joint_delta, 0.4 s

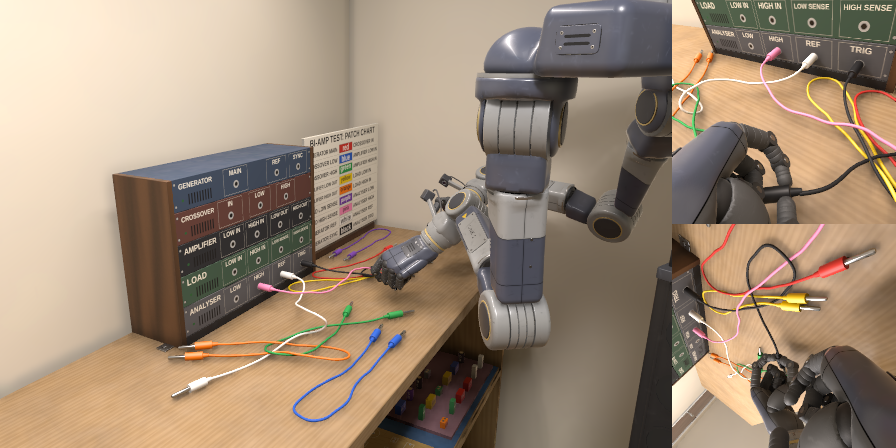R joints 32 37 -50 69 96 -88 87, 472 -6 972, -26 93 27, 6 30 -95, 12, tips 17 28 107, 17 66 108, 6 44 75, -10 40 66, -21 39 60. L joints -62 7 29 99 -47 -93 112, 449 128 850, 43 -9 -90, -21 -98 0, 2, tips 17 -34 106, 23 -56 108, 6 -45 62, -10 -42 56, -22 -42 51. Torso joints 614. Base. Camera -395 833 1311, 80 -53 -28, -56 -83 -1

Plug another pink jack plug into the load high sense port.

R499500500499500500500500i500500500m500500500r500500500l500500500 L435492442491496438584498t502484491i499516489m500500501r499498499l501501500 B500500500
